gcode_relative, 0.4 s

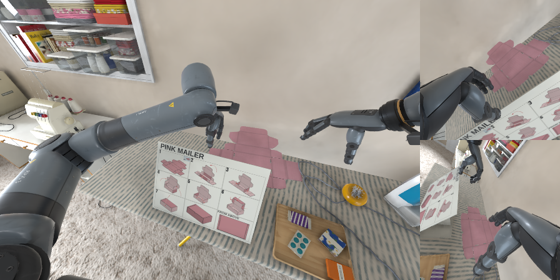R 489 -265 1268, 4 2 -100, 70 71 5, 96, tips 17 -13 122, 29 106 123, 6 107 125, -18 107 121. L 519 61 1223, -20 3 -98, -96 18 21, 47, tips 17 -15 124, 26 -78 125, 6 -79 125, -15 -79 121. Base. Head 9 42. Camera 132 13 1575, 73 11 -67, 15 -99 0

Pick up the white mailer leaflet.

T2 G91 G1 X-4.4 Y1.2 Z-8.6 A0.0 B0.0 C0.0 S43.3
T2 M100 (thumb) 0.0 3.8 1.2
T2 M100 (index) 0.0 -2.0 0.0
T2 M100 (middle) 0.0 1.4 0.0
